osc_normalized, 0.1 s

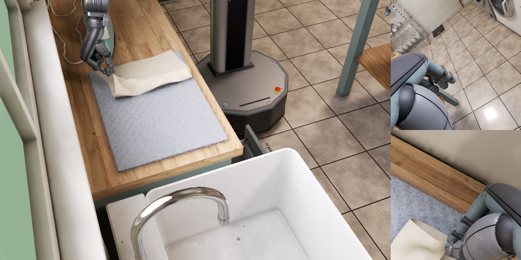R 515 -762 934, 23 38 -90, 8 -92 -38, 0, tips 18 46 149, 20 61 149, 7 54 74, -12 51 67, -26 50 61. L 729 265 1006, 0 0 -100, -100 0 0, 114, tips 18 13 147, 25 -124 148, 5 -124 149, -15 -125 145, -33 -123 122. Camera 1721 -848 1879, -64 21 -73, 34 94 -3

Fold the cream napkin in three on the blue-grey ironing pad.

[0.016, 0.011, 0.050, -0.017, 0.006, 0.005, 1.00, 0.000, 0.000, 0.000, 0.000, 0.000, 0.000, 0.000, 0.000, 0.000, 0.000, 0.000, 0.000, 0.000, 0.000, 0.000, 0.000, 0.000, 0.000, 0.000, 0.000, 0.000, -1.00, 0.000, 0.000, 0.000, 0.000, 0.000, 0.000, 0.000, 0.000, 0.000, 0.000, 0.000, 0.000, 0.000, 0.000, 0.000]
